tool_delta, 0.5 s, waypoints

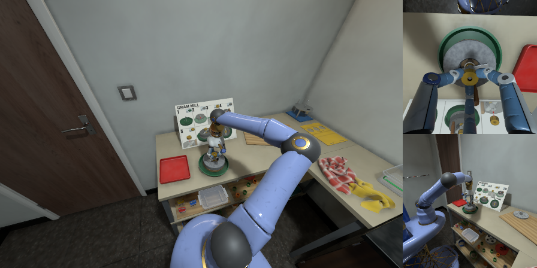R 75 579 520, 0 100 0, -98 0 21, 26, tips 0 -21 146, 18 10 146, -18 10 146. Base. Camera 683, 0 64 77, 100 0 0

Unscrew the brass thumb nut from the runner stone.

R501499498500500387485t500513494i486490492m517490490 B500500500
